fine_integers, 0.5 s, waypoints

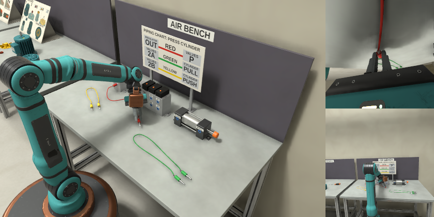R 492 -12 29, -20 -56 -80, 94 -34 0, 13. Camera -26 -980 893, 46 66 -59, 83 -56 1
49193,-1217,2903,22015,15359,-7221,1252

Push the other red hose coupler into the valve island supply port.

48997,2566,7064,16871,20129,-5865,0
